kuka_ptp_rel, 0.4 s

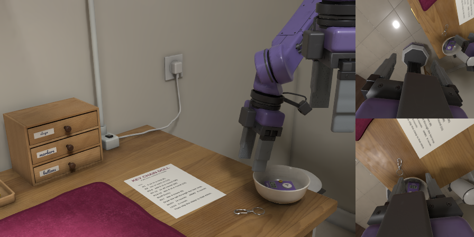R joints 132 26 37 102 -46 -57 47, 541 -148 94, 18 6 -98, 32 -95 0, 57. L joints 152 17 45 94 -4 -93 73, 469 90 289, 0 0 -100, 0 -100 0, 94. Torso joints 637. Camera 669 645 478, 4 -94 -34, -100 -4 -1

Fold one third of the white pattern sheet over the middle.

R: PTP_REL {A1 -17.79, A2 -5.96, A3 9.68, A4 -29.47, A5 7.41, A6 -10.33, A7 -27.45}
R: GRIP(59.9)
L: PTP_REL {A1 -0.06, A2 0.00, A3 -0.02, A4 0.07, A5 -0.10, A6 0.14, A7 -0.03}
